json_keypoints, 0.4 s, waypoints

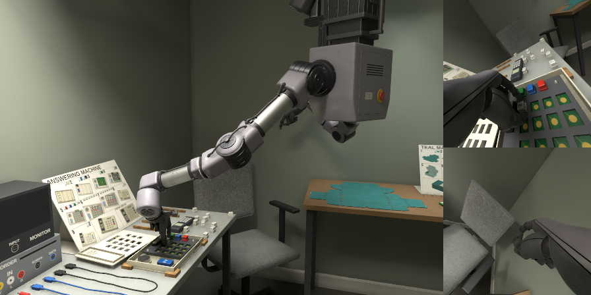R 592 -425 369, 0 0 -100, 100 0 0, 0, tips 33 78 94, 26 110 121, 5 40 64, -11 37 59, -27 36 54. L 392 561 40, 7 -15 -99, -74 66 -15, 13, tips 15 -27 124, 22 -67 126, 5 -43 71, -11 -40 64, -27 -38 57. Base. Camera -632 1177 543, 75 -65 -14, -66 -75 -1
{"right": {"points": [592.1, -425.3, 489.0, 582.3, -425.1, 369.0, 602.3, -425.1, 369.0], "thumb": [32.7, 77.8, 94.3], "index": [26.4, 110.0, 121.2], "middle": [5.0, 40.0, 63.8], "ring": [-11.2, 37.3, 59.1], "little": [-26.8, 36.1, 54.1]}, "left": {"points": [383.1, 579.2, 158.5, 379.3, 572.3, 37.6, 403.8, 550.4, 42.7], "thumb": [14.9, -26.9, 124.3], "index": [22.2, -67.0, 125.6], "middle": [5.0, -43.4, 71.4], "ring": [-11.4, -40.1, 63.6], "little": [-27.2, -38.3, 57.1]}, "base": [0.0, 0.0, 0.000]}

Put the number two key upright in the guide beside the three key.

{"right": {"points": [592.0, -425.2, 489.0, 582.2, -425.0, 369.0, 602.2, -425.0, 369.0], "thumb": [32.6, 77.8, 94.3], "index": [26.7, 110.0, 121.2], "middle": [5.0, 40.0, 63.7], "ring": [-11.0, 37.4, 59.0], "little": [-26.6, 36.2, 54.0]}, "left": {"points": [382.7, 581.3, 174.5, 378.9, 574.3, 53.6, 403.3, 552.5, 58.6], "thumb": [14.7, -26.5, 124.4], "index": [22.3, -66.0, 125.6], "middle": [5.0, -43.4, 73.8], "ring": [-11.4, -40.0, 65.5], "little": [-27.3, -37.5, 59.0]}, "base": [0.0, -0.1, 0.000]}
